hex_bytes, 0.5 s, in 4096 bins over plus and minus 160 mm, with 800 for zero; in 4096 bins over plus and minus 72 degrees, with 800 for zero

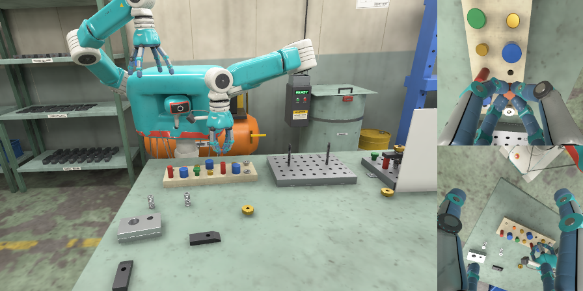R -224 73 875, 0 100 0, 98 0 -22, 126, tips 0 -73 123, 72 0 123, 0 72 123, -72 0 123. L -4 308 760, 0 100 0, -78 0 62, 9, tips 0 10 122, 11 0 122, 0 -12 123, -11 0 122. Base. Camera 395, -1 36 93, 100 4 0

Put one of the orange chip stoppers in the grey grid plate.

8008008008008008000008008008008008008008008008008008008007F07E67ED8007FF80EFFF800800800800800800800800800800800800800800800
